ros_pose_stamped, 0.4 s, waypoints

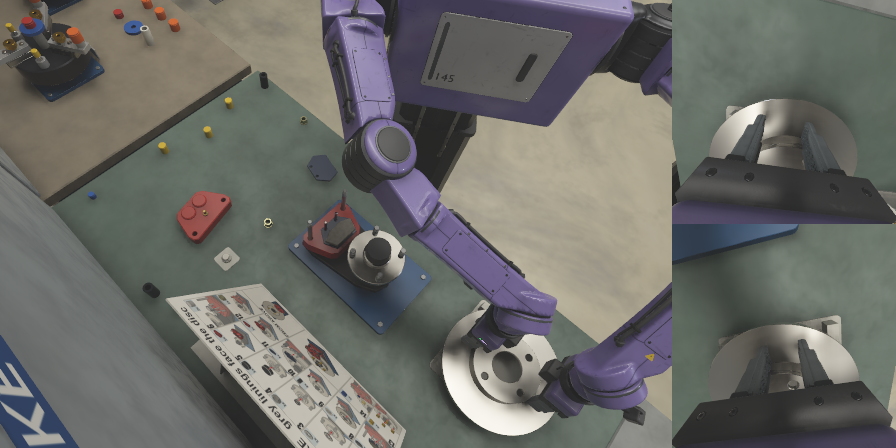R 484 118 50, -2 -3 -100, -82 57 0, 40. L 574 249 55, 3 3 -100, 83 -55 1, 51. Base. Camera 706 -174 888, -44 -4 -90, -18 98 5
right_pose: {position: {x: 0.4843, y: 0.1178, z: 0.0505}, orientation: {x: 0.465, y: -0.885, z: 0.008, w: 0.013}}
right_gripper: {position: 0.0395}
left_pose: {position: {x: 0.5741, y: 0.2493, z: 0.0550}, orientation: {x: -0.881, y: -0.473, z: -0.022, w: 0.007}}
left_gripper: {position: 0.0514}
base: {forward: 0.0000, left: 0.0000, turn_left: 0.000}

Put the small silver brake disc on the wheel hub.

right_pose: {position: {x: 0.4921, y: 0.1199, z: 0.0507}, orientation: {x: 0.467, y: -0.884, z: 0.005, w: 0.007}}
right_gripper: {position: 0.0940}
left_pose: {position: {x: 0.5722, y: 0.2356, z: 0.0538}, orientation: {x: -0.885, y: -0.465, z: -0.015, w: 0.005}}
left_gripper: {position: 0.0940}
base: {forward: 0.0004, left: 0.0000, turn_left: -0.002}
